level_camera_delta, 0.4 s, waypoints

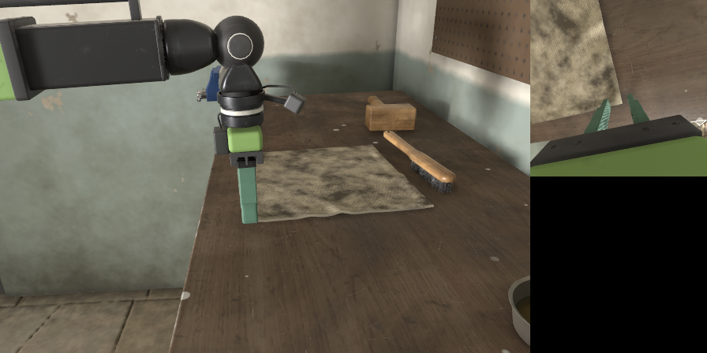R -41 322 625, 0 100 0, 10 0 -99, 38. Camera 1227, -2 39 92, 100 4 0

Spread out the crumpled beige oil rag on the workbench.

R500510501
